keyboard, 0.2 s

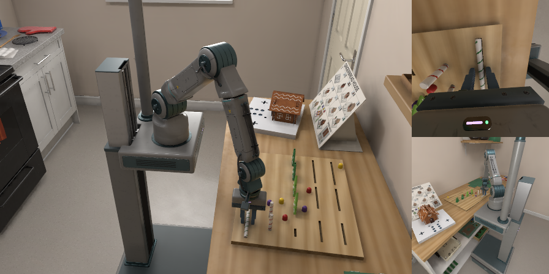R 133 954 931, 0 100 0, -98 0 17, 24. Base. Camera 984, -1 55 84, 100 1 0

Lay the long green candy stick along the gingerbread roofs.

> f2
